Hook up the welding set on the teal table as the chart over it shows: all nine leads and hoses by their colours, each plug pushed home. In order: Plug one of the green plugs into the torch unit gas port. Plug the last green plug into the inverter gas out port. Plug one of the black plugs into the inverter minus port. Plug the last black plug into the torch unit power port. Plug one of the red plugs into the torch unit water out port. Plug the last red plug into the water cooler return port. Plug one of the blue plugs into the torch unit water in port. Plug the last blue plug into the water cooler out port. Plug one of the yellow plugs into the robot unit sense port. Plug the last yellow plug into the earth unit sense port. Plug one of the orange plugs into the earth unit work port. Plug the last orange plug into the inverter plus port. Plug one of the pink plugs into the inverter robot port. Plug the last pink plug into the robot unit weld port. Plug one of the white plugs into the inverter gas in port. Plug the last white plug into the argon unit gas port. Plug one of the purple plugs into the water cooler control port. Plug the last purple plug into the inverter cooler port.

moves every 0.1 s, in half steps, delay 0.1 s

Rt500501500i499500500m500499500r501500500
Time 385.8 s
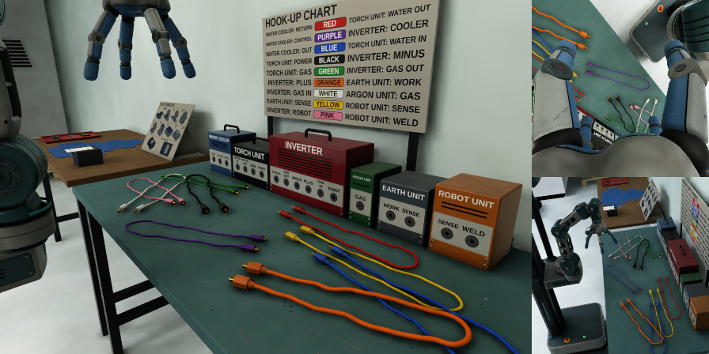C516 R446495417500600500433500574160t500407658i593500658m500593658r407500658e390467392

Rt500509501i498500500m500498500r502500500
Rt500530507i480500506m500480506r520500506
Rt500536506i480500506m500480506r520500506
Rt500536502i480500505m500480505r520500505
Rt500529498i485500502m500480503r520500503
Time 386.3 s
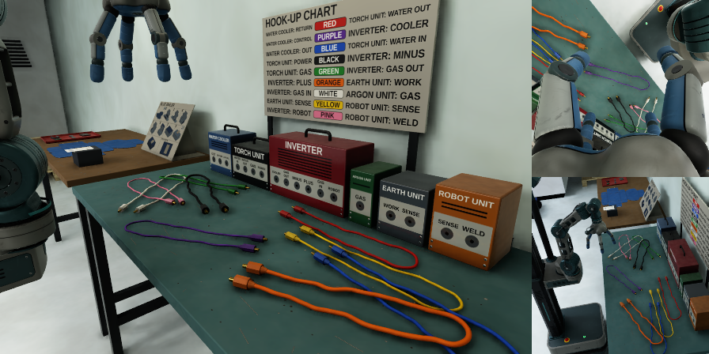C516 R446495417500600500433500574127t500433664i579500662m500579662r421500662e390467392

Rt500522495i489500501m500480502r520500502
Rt500516495i491500500m500480501r520500501
Ri492500499m500483499r520500499
Ri493500499m500488499r520500498
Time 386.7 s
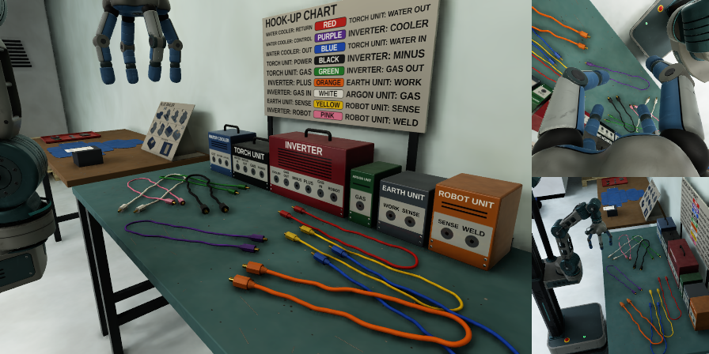C516 R446495417500600500433500574072t500466659i564500664m500556665r444500665e390467392

Ri493500499m500491498r520500497
Ri493500499m500492498r520500496
Ri493500499m500493498r519500495
Ri494500498m500493497r519500493
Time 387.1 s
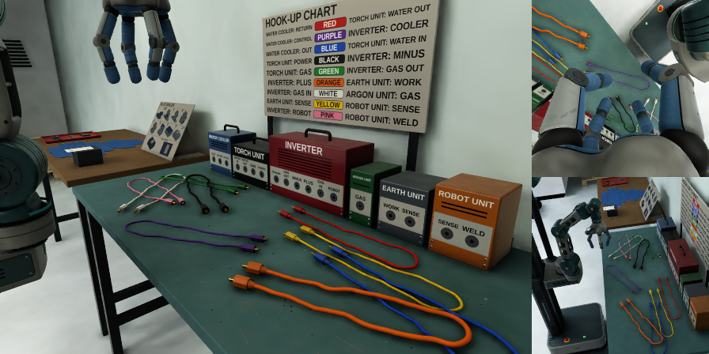C516 R446495417500600500433500574054t500469658i555500663m500543663r468500662e390467392

R500498500i495500498m500494497r518500492
R500488500i495500498m500494497r518500492e500488500
R500472500i494500498m500494497r517500491e500472500
R500456500i494500498r516500490e502460501
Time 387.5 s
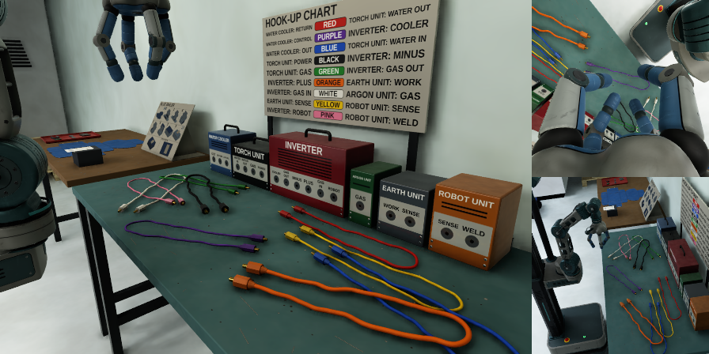C516 R446494417500600500433500574046t500469658i548500661m500535660r490500654e390467392

R500450500i494500497r515500488e504456502
R500452500m500499499r515500488e502456501
R500462500i498500499r514500487e496456498
R500478500r513500487e495468497
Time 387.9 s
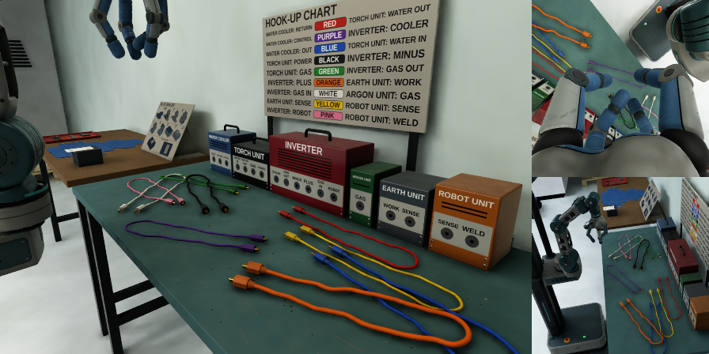C516 R446484417500600500433500574042t500469658i541500658m500531658r509500641e391458393

R500492500r509500489
Rr505500491
Rr503500493
Rr502500493
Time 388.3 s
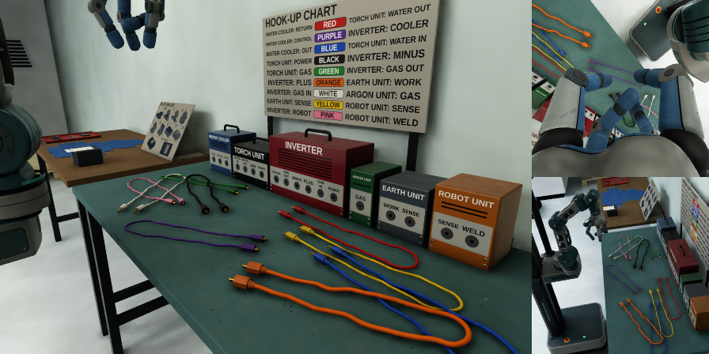C516 R446481417500600500433500574042t500469658i541500658m500530657r521500628e390454392

Rr502500493
Rt500508499i490500500m500492500r501500493
Ri493500502r501500493
Rt500507500i482500494m500493500r501500493
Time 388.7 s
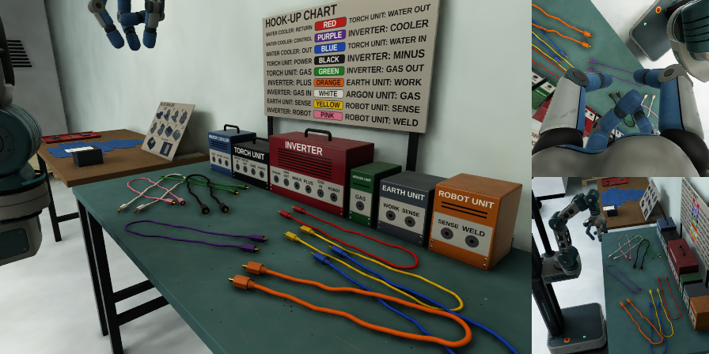C516 R446481417500600500433500574039t500471658i539500658m500529657r524500619e390454392

Ri482500493r501500493
Ri482500493r500500493
Ri483500491r500500493
Ri484500491r500500494
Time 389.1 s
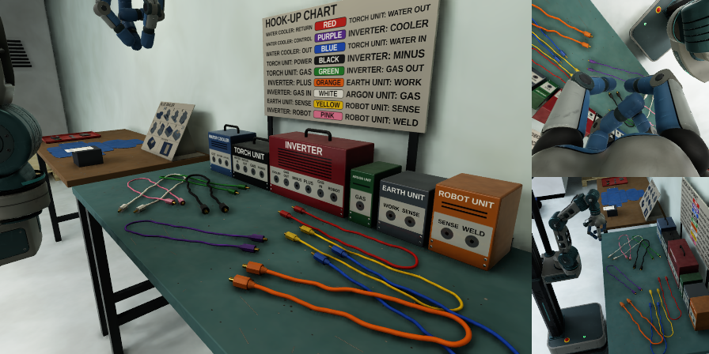C516 R446481417500600500433500574025t500478658i517500652m500522657r524500610e390454392

Ri485500490r500500493
Ri486500489r499500493
Ri486500488r499500494
Ri487500488r499500496
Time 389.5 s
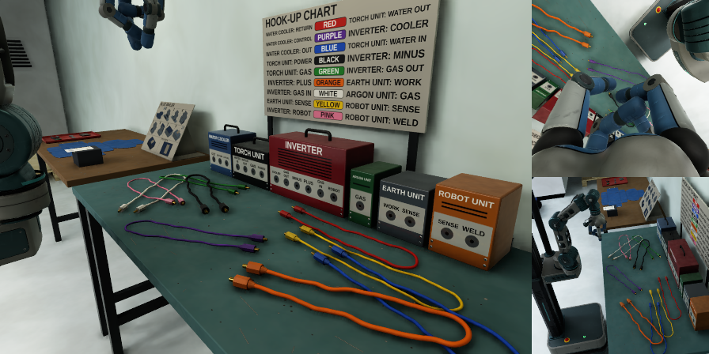C516 R446481417500600500433500574025t500478658i499500639m500522657r524500601e390454392

Ri488500487
Ri489500486r500500499
Ri490500486
Ri491500485 B500500497
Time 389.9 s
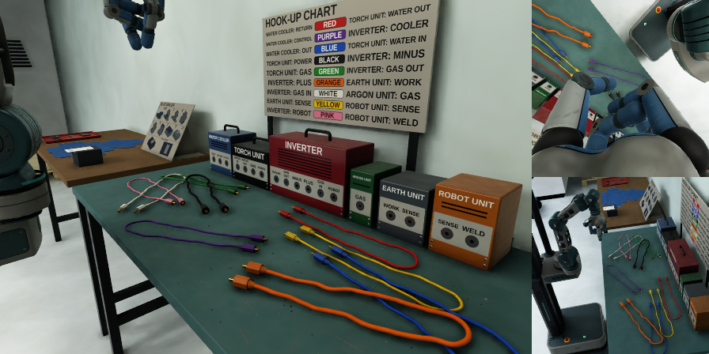C516 R446481417500600500433500574025t500478658i486500626m500522657r523500596e390454392

Ri491500485 B501500489
Ri492500485 B503500478
Ri492500485 B504500467
Ri492500485 B505500457
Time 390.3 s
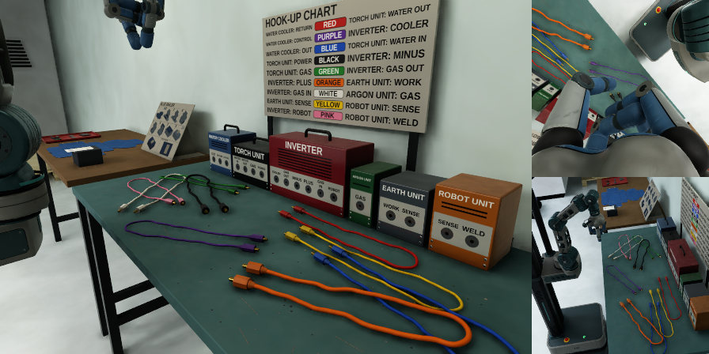C516 R447481414500600500435500576025t500478658i484500623m500522657r523500595e391454391

R499500497 B506500448
B506500440
Ri492500485 B507500433
B508499428
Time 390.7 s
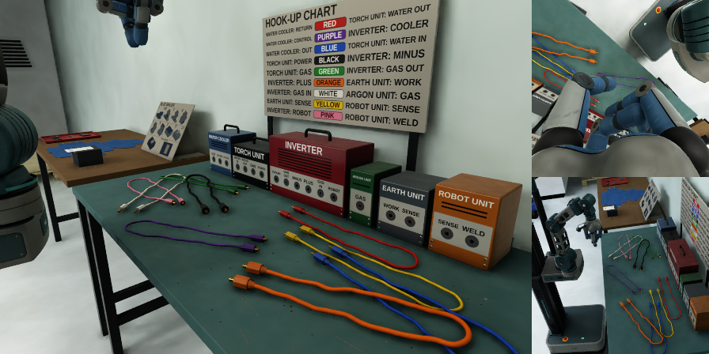C516 R451481397500600500449500586025t500478658i484500622m500522657r523500595e390454383

B509499424
B509499422
B509499421
B509499422
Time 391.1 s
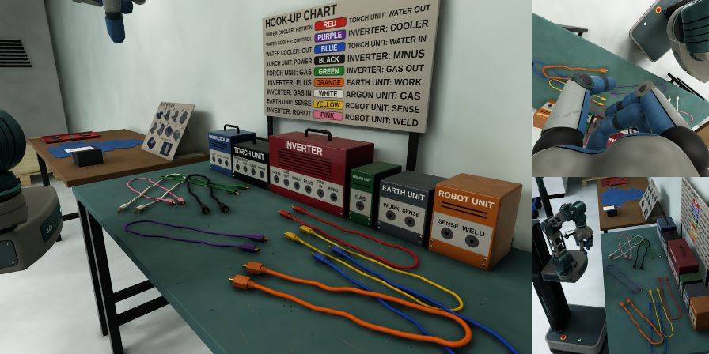C516 R451481377500600500468500595025t500478658i484500622m500522657r523500595e389454377

B509499424
B508499427
B507499432
B507499439
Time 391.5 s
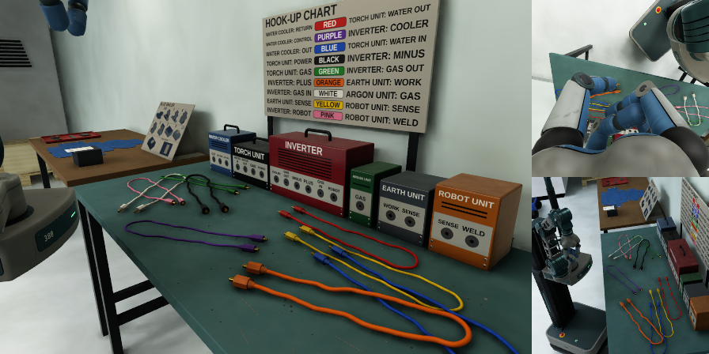C516 R446481354500600500490500600025t500478658i484500622m500522657r523500595e386454369

B506500447
B505500456
B504500465
B503500475
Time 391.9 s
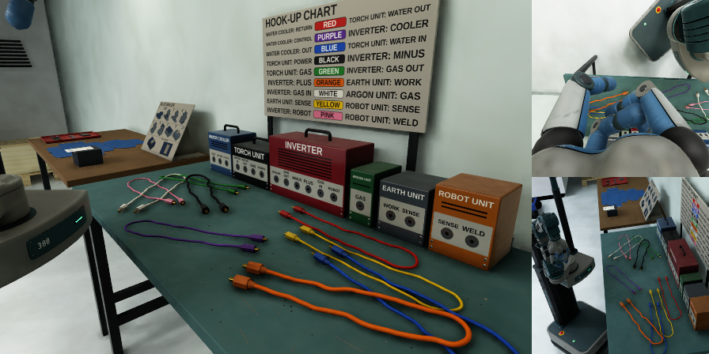C516 R439481339500600500507500600025t500478658i484500622m500522657r523500594e382454363

R503500501 B502500486
B502500497
B506500511
B514500526
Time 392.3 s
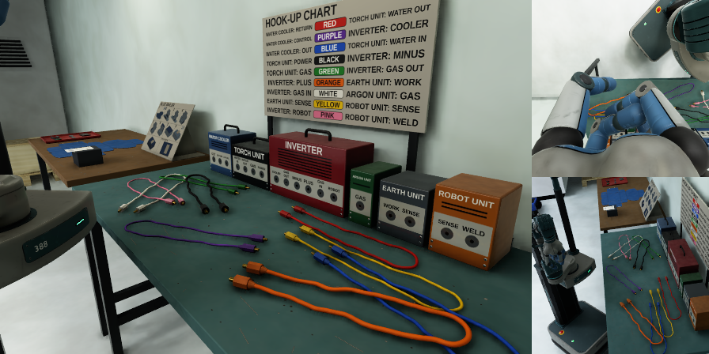C516 R437481335500600500512500599025t500478658i484500622m500522657r523500594e383454362

R505500502 B522501541
B529501554
B535502563
R500500502 B539502569
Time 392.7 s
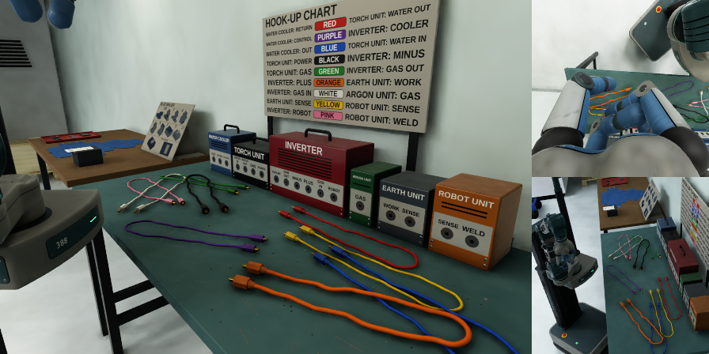C516 R453481344500600500501500600025t500478658i484500622m500522657r523500594e395454364

B542503572
R500500502 B542503573
B540503570
B537502564
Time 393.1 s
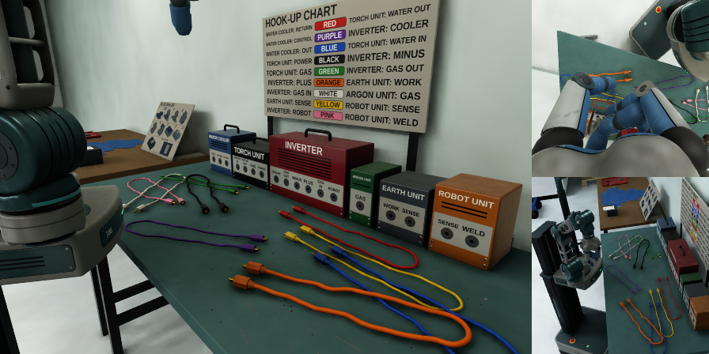C516 R481481366500600500480500598025t500478658i484500622m500522657r523500594e420454374

B533502555
B526501544
B518501531
B510501516
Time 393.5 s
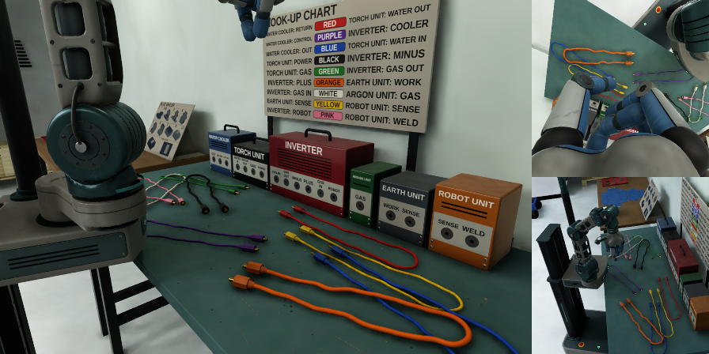C516 R500481388500600500463500593025t500478658i484500622m500522657r523500594e438454385

R497498495
hold
R498500498
hold
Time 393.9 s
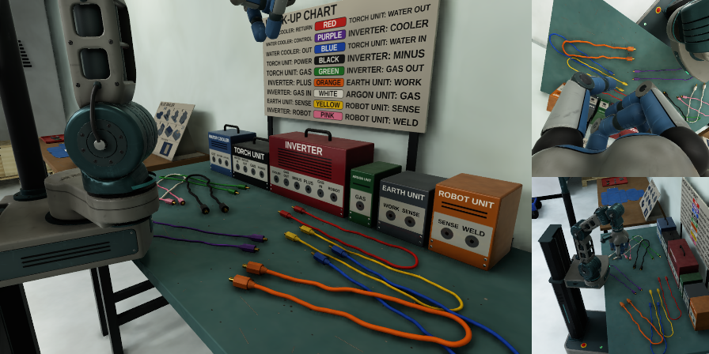C516 R502481392500600500461500592025t500478658i484500622m500522657r523500594e441454387

hold
hold
B500500500 E502500
E518503
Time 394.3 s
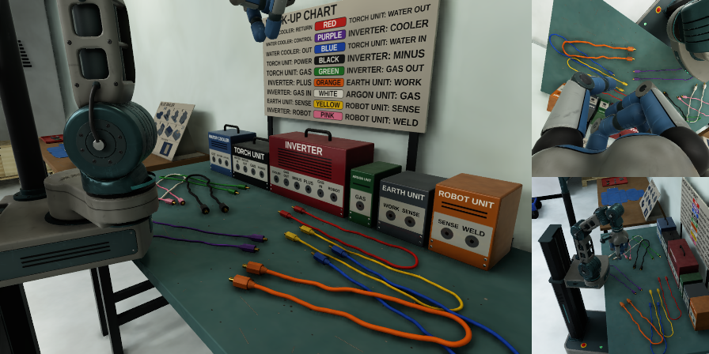C516 R502481392500600500461500592025t500478658i484500622m500522657r523500594e441454387

E544508
E568512
E573513
E556510
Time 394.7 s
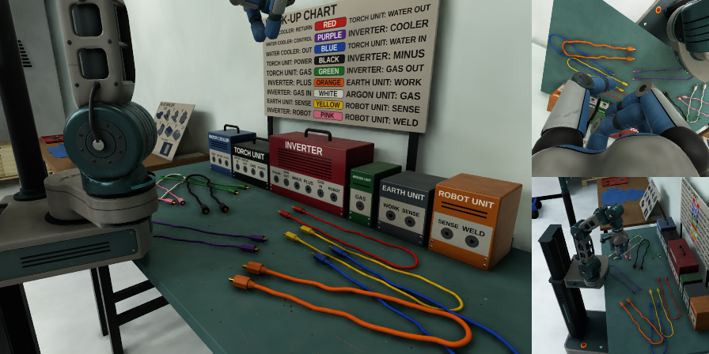C516 R502481392500600500461500592025t500478658i484500622m500522657r523500594e441454387

hold
hold
hold
hold
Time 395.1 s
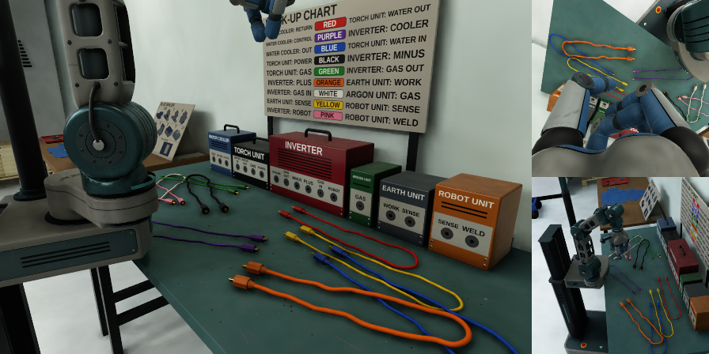C516 R502481392500600500461500592025t500478658i484500622m500522657r523500594e441454387

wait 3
R502500501
R505502507500502500500
R512504516500508500500
R519508527503512499500
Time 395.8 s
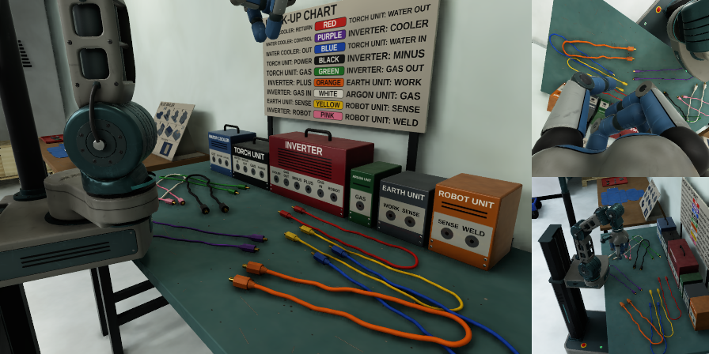C516 R503481393500600500462500592025t500478658i484500622m500522657r523500594e442454388

R529512539503516499500
R534514551503520499500
R539518563503524499500
R543522574503530499500
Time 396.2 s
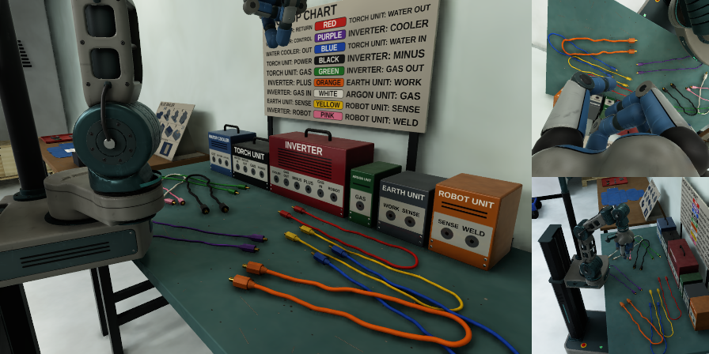C516 R508483400500600501472499596025t500478658i484500622m500522657r523500594e446454390

R546526587503534499500
R545528600504538500500
R543532613505542498500
R539536624504546500500
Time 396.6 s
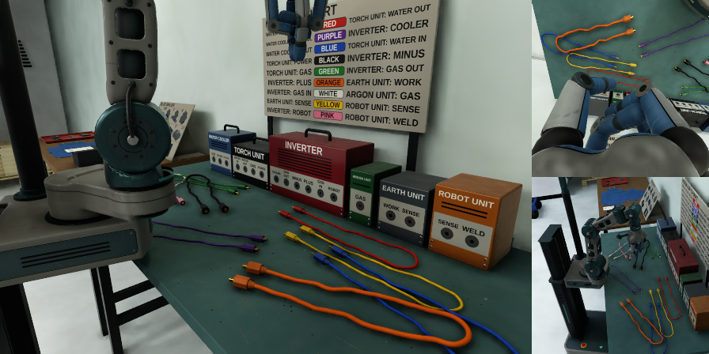C516 R518489420501600504499496600025t500478658i484500622m500522657r523500594e456455400

R534540636504548500500
R529544646503552499500
R519548652503558499500
R509552656503564499500
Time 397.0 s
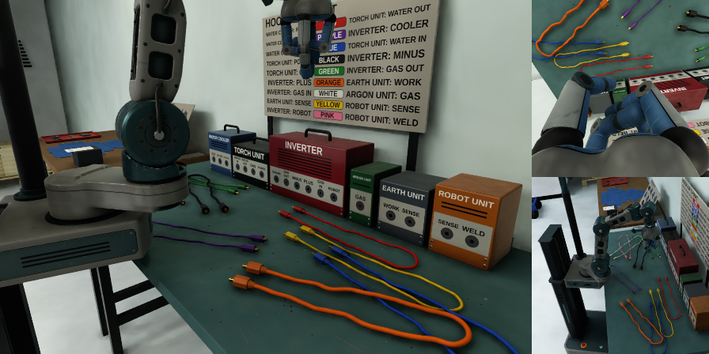C516 R525497445502600505530495595025t500478658i484500622m500522657r523500594e463455412

R502558657502568501500
R496562656500574500500
R486568653499578497500
R478572648496582495500e497518617
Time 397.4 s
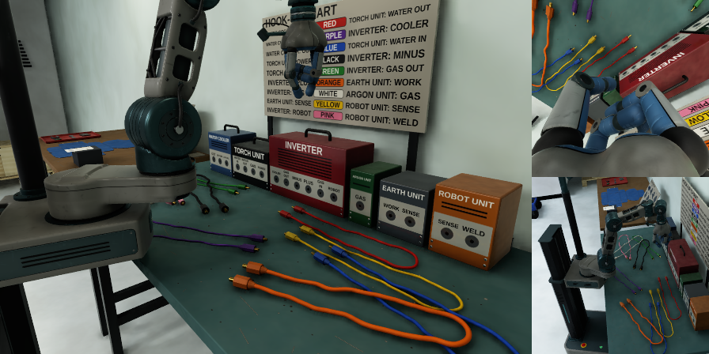C516 R526509477503600504571495570025t500478658i484500622m500522657r523500594e468458432

R470576637495584493500e490518618
R462578630496588491500e482522616
R454580621496588486500e474526613
R447578612496586482500e463528612
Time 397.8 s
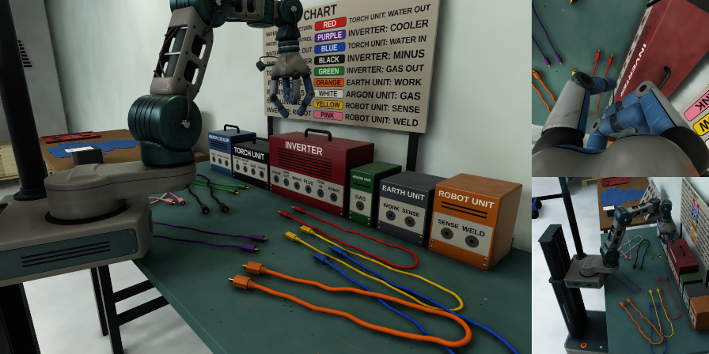C516 R519527509507600496599493509025t500478658i484500622m500522657r523500594e465463463

R437576605497584476500e455528610
R432576595499582472500e445530607
R427572583501580469500e436534599
R424568572502576467500e430534594
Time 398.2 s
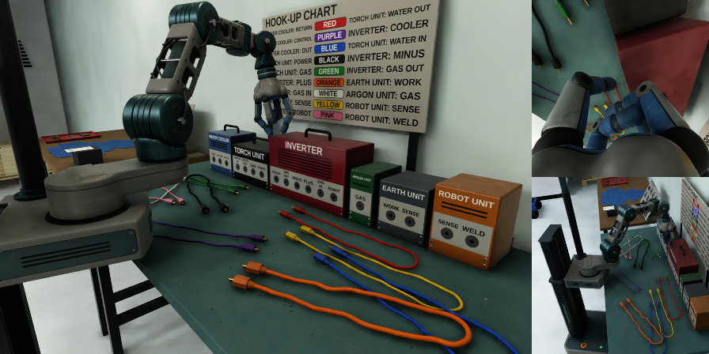C516 R508541528517598487588479458025t500478658i484500622m500522657r523500594e458468480

R417574564503570465500m500497500e424538588
R423562553508566461500e421536577
R420548540512562458500e416536565
R423542532514556458500e415534558
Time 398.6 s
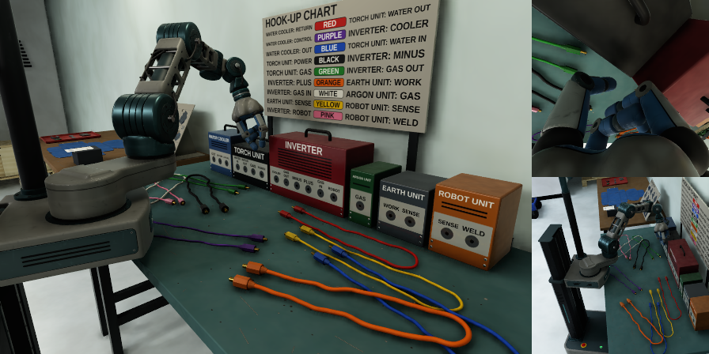C516 R490556542534591476543463418024t500478658i484500622m500522657r523500594e438478502

R425540527516552459500e415534551
R429534520518546460500m500501500e416534545
R433528513520540461500e422532537
R437524511519534462500e424532529
